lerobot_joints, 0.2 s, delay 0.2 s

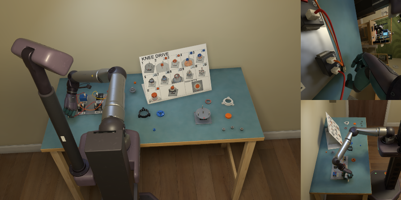R joints 0 89 65 63 145 -78 17, 462 349 33, -5 54 -84, -95 -29 -13, 12, tips 17 28 107, 17 66 108, 7 44 74, -10 40 66, -22 39 60. Torso joints 793. Base. Camera -791 -227 1429, 69 4 -72, -1 -100 -7
{"j1.pos": 0.1, "j2.pos": 89.3, "j3.pos": 64.7, "j4.pos": 62.7, "j5.pos": 144.8, "j6.pos": -78.1, "j7.pos": 17.2, "grip.pos": 12, "thumb_x.pos": 17.3, "thumb_y.pos": 28.1, "thumb_z.pos": 106.7, "index_x.pos": 17.3, "index_y.pos": 65.9, "index_z.pos": 108.0, "middle_x.pos": 6.5, "middle_y.pos": 43.6, "middle_z.pos": 73.8, "ring_x.pos": -9.9, "ring_y.pos": 40.5, "ring_z.pos": 65.9, "little_x.pos": -21.6, "little_y.pos": 39.3, "little_z.pos": 59.7, "t1.pos": 793.3, "forward.pos": 0.0, "left.pos": 0.0, "turn_left.pos": 0.0}

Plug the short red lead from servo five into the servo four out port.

{"j1.pos": 2.4, "j2.pos": 91.5, "j3.pos": 65.8, "j4.pos": 64.9, "j5.pos": 143.5, "j6.pos": -74.3, "j7.pos": 16.2, "grip.pos": 11, "thumb_x.pos": 17.3, "thumb_y.pos": 29.1, "thumb_z.pos": 106.7, "index_x.pos": 17.3, "index_y.pos": 64.9, "index_z.pos": 108.0, "middle_x.pos": 6.5, "middle_y.pos": 43.6, "middle_z.pos": 73.9, "ring_x.pos": -9.9, "ring_y.pos": 40.3, "ring_z.pos": 65.6, "little_x.pos": -21.5, "little_y.pos": 39.5, "little_z.pos": 59.3, "t1.pos": 792.7, "forward.pos": 0.0, "left.pos": 0.1, "turn_left.pos": 0.0}
